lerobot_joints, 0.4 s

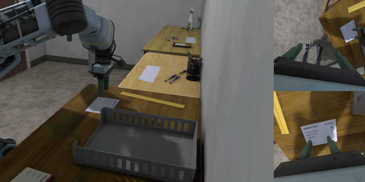R joints -20 140 43 108 112 -63 95, 504 -252 73, 0 0 -100, -70 -71 0, 50. L joints 140 8 -74 94 108 -107 90, 424 -19 262, 0 0 -100, 0 -100 0, 110. Torso joints 304. Camera 100 -1141 491, 50 77 -40, 85 -52 5
{"right_j1.pos": -19.7, "right_j2.pos": 139.8, "right_j3.pos": 42.5, "right_j4.pos": 108.2, "right_j5.pos": 112.1, "right_j6.pos": -62.8, "right_j7.pos": 95.4, "right_grip.pos": 46, "left_j1.pos": 140.0, "left_j2.pos": 8.5, "left_j3.pos": -73.6, "left_j4.pos": 93.9, "left_j5.pos": 108.3, "left_j6.pos": -107.0, "left_j7.pos": 90.5, "left_grip.pos": 100, "t1.pos": 304.4}

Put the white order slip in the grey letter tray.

{"right_j1.pos": -27.9, "right_j2.pos": 137.9, "right_j3.pos": 47.0, "right_j4.pos": 107.8, "right_j5.pos": 104.4, "right_j6.pos": -62.9, "right_j7.pos": 102.5, "right_grip.pos": 46, "left_j1.pos": 140.2, "left_j2.pos": 8.5, "left_j3.pos": -73.5, "left_j4.pos": 93.8, "left_j5.pos": 108.3, "left_j6.pos": -107.1, "left_j7.pos": 90.5, "left_grip.pos": 100, "t1.pos": 303.4}
